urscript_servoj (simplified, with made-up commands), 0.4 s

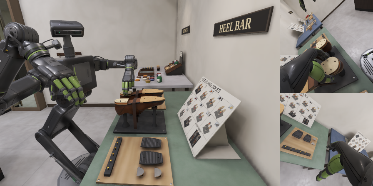R joints 46 76 1 107 79 -104 17, 399 -451 1122, 0 0 -100, 100 0 0, 96, tips 15 -12 123, 21 106 124, 4 106 125, -13 107 122, -28 104 102. L joints 80 44 -70 120 92 -67 -3, 383 51 982, 0 0 -100, -21 98 0, 64, tips 15 -7 125, 24 -86 125, 6 -86 125, -10 -41 61, -22 -40 55. Torso joints 379. Base. Camera 771 -802 1285, -31 89 -32, 95 32 -4
right: servoj([0.8066, 1.3259, 0.0123, 1.8627, 1.3857, -1.8069, 0.2887])
right: rq_move(0)
right: set_thumb([0.015, -0.012, 0.123])
right: set_index([0.021, 0.106, 0.124])
right: set_middle([0.004, 0.106, 0.125])
right: set_ring([-0.013, 0.107, 0.122])
right: set_little([-0.028, 0.104, 0.102])
left: servoj([1.4034, 0.7682, -1.2298, 2.0890, 1.6112, -1.1765, -0.0580])
left: rq_move(86)
left: set_thumb([0.015, -0.007, 0.125])
left: set_index([0.024, -0.086, 0.125])
left: set_middle([0.006, -0.086, 0.125])
left: set_ring([-0.010, -0.041, 0.061])
left: set_little([-0.022, -0.040, 0.055])
set_torso([0.379])
set_base([0.000, 0.000, 0.0000])

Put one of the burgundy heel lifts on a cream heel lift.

right: servoj([0.8055, 1.3262, 0.0133, 1.8627, 1.3859, -1.8067, 0.2885])
left: servoj([1.4229, 0.7646, -1.2165, 2.0871, 1.6317, -1.1934, -0.0506])
left: rq_move(84)
left: set_thumb([0.016, -0.006, 0.125])
left: set_ring([-0.010, -0.041, 0.065])
left: set_little([-0.022, -0.040, 0.058])
